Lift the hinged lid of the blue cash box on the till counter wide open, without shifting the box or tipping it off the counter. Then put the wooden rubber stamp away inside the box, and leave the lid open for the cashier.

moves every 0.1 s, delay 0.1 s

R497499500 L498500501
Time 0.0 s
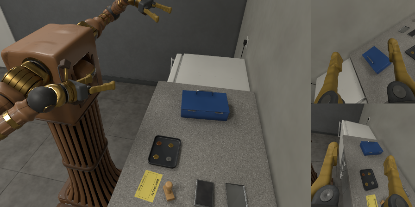C539 R448608412556526579582489444100e351619335 L506586522581529450445511417100e421605607

R496499502 L498500501
R496505501e512491495 L498505501e509495496
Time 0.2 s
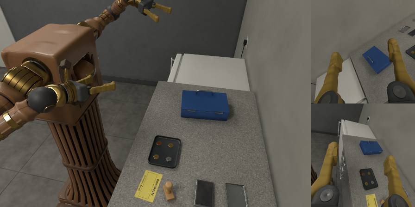C539 R448608412556525579583489445100e351619335 L506586522581529450445511417100e421605607

R496513501e512499495 L497514501e509503496
R496522501e512507496 L497522501e509511496
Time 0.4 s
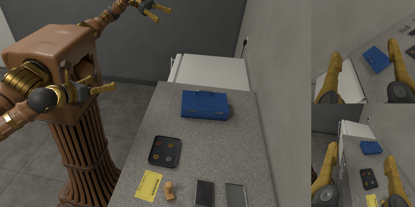C539 R448609412556525579583489445100e351620335 L506587522581529450445511417100e421606607

R496529501e511512496 L498529501e508516497
R496531501e510513496 L498531501e508518497
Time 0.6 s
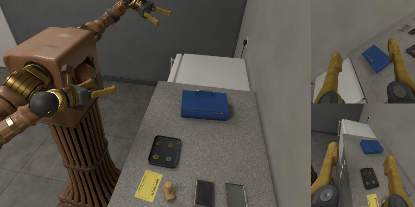C539 R448613412556525579583490445100e351623335 L506591522581529450445511417100e421609607

R496529501e511513496 L498529501e508517497
R497524501e512510495 L497525501e509515496
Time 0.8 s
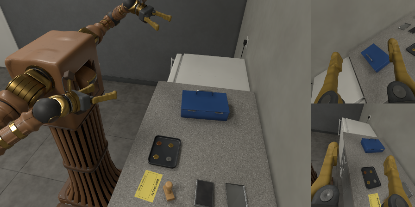C539 R448619412556525579583490445100e350628335 L506597522581529450445510417100e421614607

R497523501e513510495 L497524500e509514496
R497524501e512510495 L498524500e509514496
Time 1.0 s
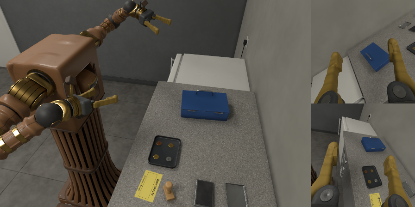C539 R448623412556525579583490445100e350632335 L506601522581529450445511417100e421619607

R496525501e511512495 L498526500e509515496
R496526501e511512495 L498526501e509516496
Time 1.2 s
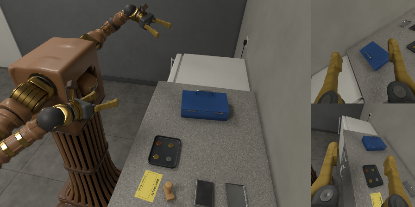C539 R448627412556525579583490445100e351636335 L506605522581529450445510417100e421623607

R496527501e511514495 L498527501e508518497
R497527501e512514495 L498527501e508518497
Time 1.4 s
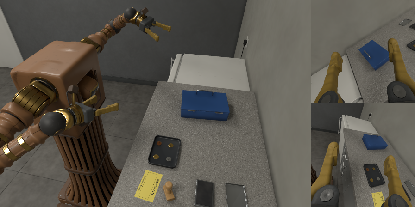C539 R448632412556525579583490445100e351641335 L506610522581529450445511417100e421627607

R497524501e513514495 L498524501e509516496
R497517501e513508495 L498517501e509510496
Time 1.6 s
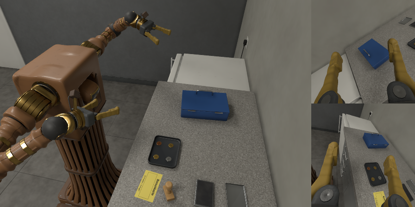C539 R448636412556525579583490445100e351645335 L506613522581529450445510417100e421632607

hold
hold
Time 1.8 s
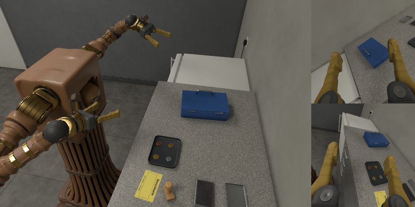C539 R448640412556525579583490445100e351650335 L506618522581529450445510417100e421636607

hold
hold
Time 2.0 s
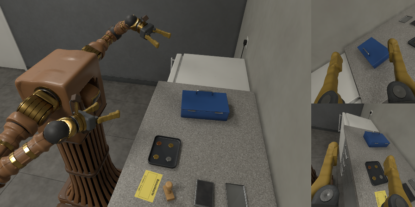C539 R448640412556525579583489445100e351651335 L506618522581529450445510417100e421637606

L510508498500497504495
L523517496500494509486
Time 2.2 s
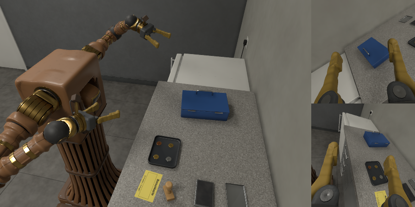C539 R448640412556525579583489445100e351651335 L506618522581529450445510417100e421637606

L538528492500490514500
L547538489500487517487
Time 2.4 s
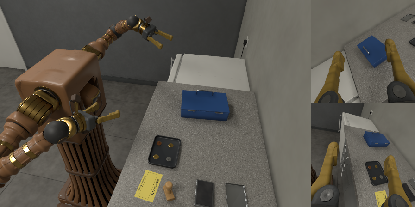C539 R448640412556525579583489445100e351651335 L511621521581534453447507415086e423634606

R497499500 L551545486500485517500
L551550485501484516492e553459460
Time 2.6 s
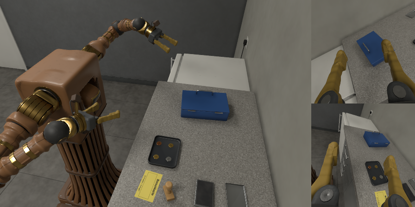C539 R448640412556525579583490445100e351651335 L519627519581542458453502412077e428628603

L548554483502485514500
L545557482502485512491
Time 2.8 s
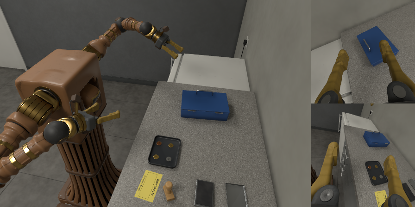C539 R448640412556525579583490445100e351651335 L528636517580550466461499408070e434621598

L541559480503486510500
L537560479503486509493
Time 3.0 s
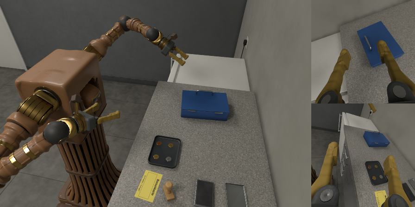C539 R448640412556525579583490445100e351651335 L536645514578556473469497405061e442617593

L532559478503488507500
L526557478503489505496
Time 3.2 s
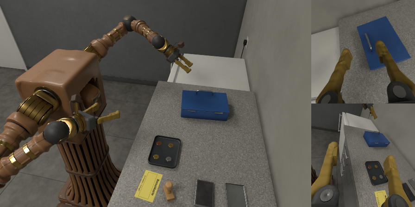C539 R448640412556525579583490445100e351651335 L542655510577560480476498403054e449615585

L520548480503491503500
L513538484502494502500
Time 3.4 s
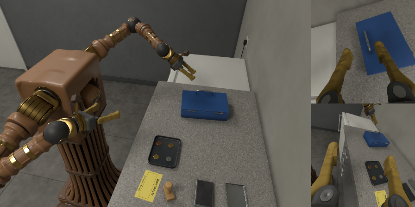C539 R448640412556525579583490445100e351651335 L547664507576563486482499402050e456614578

L507524490501496501500
hold
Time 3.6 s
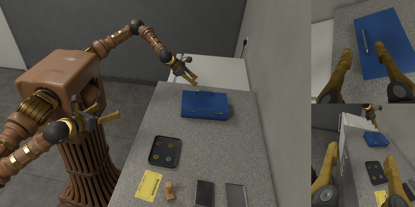C539 R448640412556525579583490445100e351651335 L549670504576564489486500401050e461615572

hold
hold
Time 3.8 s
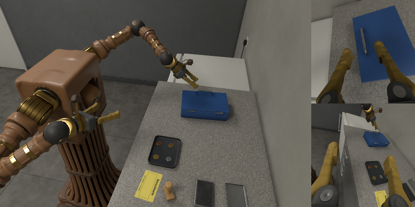C539 R448640412556525579583490445100e351651335 L550672503576564490487500401050e462616570

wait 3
L497499501
L496499501
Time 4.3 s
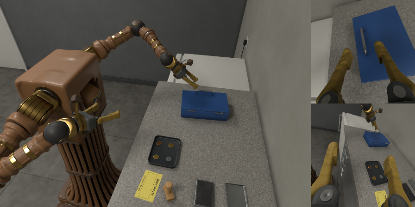C539 R448640412556525579583490445100e351651335 L550672503576564490487500401050e463616570

hold
hold
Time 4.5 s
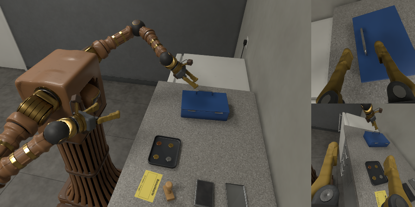C539 R448640412556525579583490445100e351651335 L550672503576564490487500401050e462616570

hold
hold
L507507500500500500492
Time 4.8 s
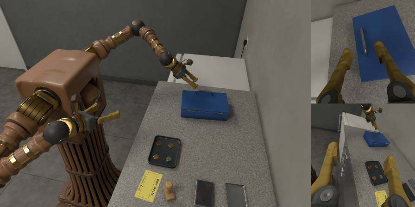C539 R448640412556525579583490445100e351651335 L550672503576564490487500401050e462616570

L517516498500500500485
L528525497
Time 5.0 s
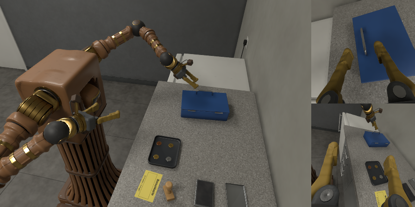C539 R448640412556525579583490445100e351651335 L551673503576564490487500401042e463616570

L532529496
L529527496
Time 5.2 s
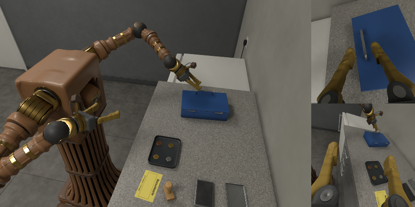C539 R448640412556525579583490445100e351651335 L556677503576564490487500401035e465618567

L523522497500501500500
L514514498
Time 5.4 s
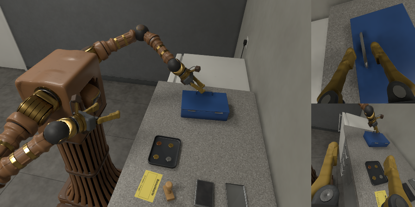C539 R448640412556525579583490445100e351651335 L561682502576565490487500401035e468621564

L506507500
hold
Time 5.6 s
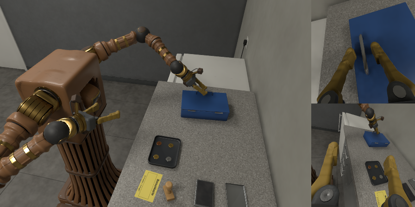C539 R448640412556525579583490445100e351651335 L564684502576565490486500401035e469622561

L498500501500500500472
hold
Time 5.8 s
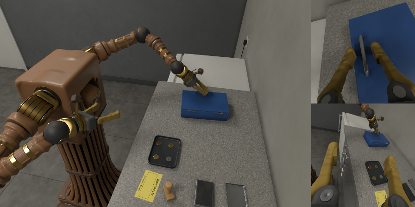C539 R448640412556525579583490445100e351651335 L564684502576564489486500401035e470623561

hold
hold
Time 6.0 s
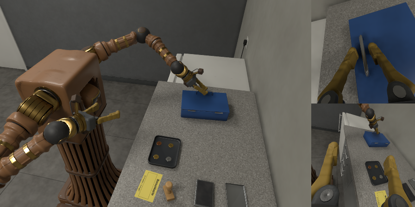C539 R448640412556525579583490445100e351651335 L565685502576565489486500401016e470623561

hold
hold
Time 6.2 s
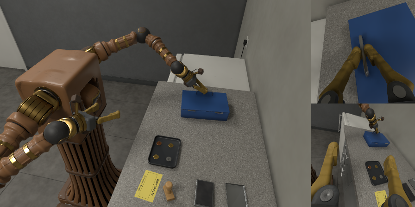C539 R448640412556525579583490445100e351651335 L565685502576565489486500401008e470623561

L497499501
L497495500502499500500
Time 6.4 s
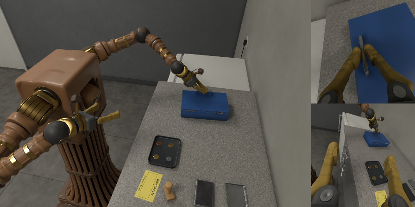C539 R448640412556525579583490445100e351651335 L565685502576565489486500401008e470623561

L497490498504499499500
L497481495508500499500
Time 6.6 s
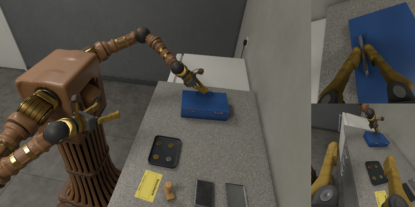C539 R448640412556525579583490445100e351651335 L565684501576565490487501401008e470623560

L496475492510500498500
L496469488513500498500
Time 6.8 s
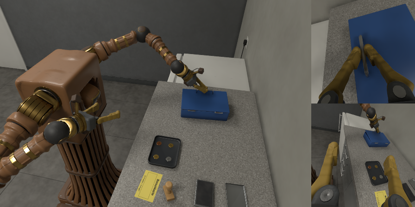C539 R448640412556525579583490445100e351651335 L564681501576565493487505401008e470621559

L495466483515500498500
L494465479516500498500
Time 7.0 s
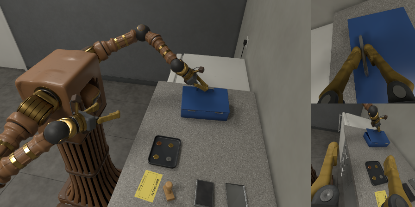C539 R448640412556525579583490445100e351651335 L564677499577564498487513402008e470618556

L494465475516501497500
L493468471516501497500
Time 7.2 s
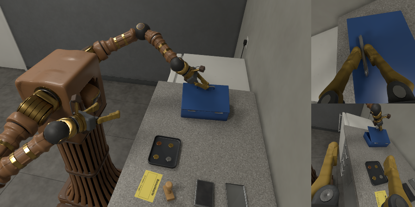C539 R448640412556525579583490445100e351651335 L564671496577563504487522403008e470614551

L493471469516501497500
L492474466517500498500
